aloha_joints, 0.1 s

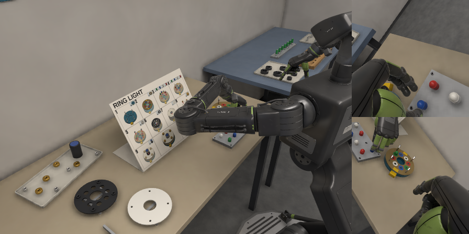R joints 91 85 -68 137 102 -68 10, 328 -231 1039, 0 2 -100, 71 71 1, 72, tips 15 -12 123, 15 105 124, 7 44 75, -10 40 66, -21 39 60. L joints 74 43 -79 109 101 -64 -40, 388 63 899, 0 0 -100, 17 99 0, 27, tips 15 -26 125, 24 -68 125, 6 -68 126, -10 -40 66, -21 -39 60. Torso joints 385. Base. Camera -367 868 1614, 71 -44 -55, -54 -84 -2
[1.290, 0.748, -1.378, 1.907, 1.768, -1.113, -0.692, 0.28, 0.015, -0.026, 0.125, 0.024, -0.068, 0.125, 0.006, -0.068, 0.126, -0.010, -0.040, 0.066, -0.021, -0.039, 0.060, 1.584, 1.492, -1.188, 2.393, 1.777, -1.186, 0.166, 0.74, 0.015, -0.012, 0.123, 0.015, 0.105, 0.124, 0.007, 0.044, 0.075, -0.010, 0.040, 0.066, -0.021, 0.039, 0.060, 0.385, 0.000, 0.000, 0.000]

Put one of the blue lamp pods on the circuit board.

[1.284, 0.748, -1.380, 1.906, 1.763, -1.110, -0.696, 0.29, 0.015, -0.026, 0.125, 0.024, -0.068, 0.125, 0.006, -0.068, 0.126, -0.010, -0.040, 0.066, -0.021, -0.039, 0.059, 1.584, 1.492, -1.188, 2.394, 1.777, -1.186, 0.167, 0.75, 0.016, -0.012, 0.123, 0.015, 0.106, 0.124, 0.007, 0.044, 0.075, -0.010, 0.040, 0.067, -0.021, 0.039, 0.059, 0.385, 0.000, 0.000, 0.000]
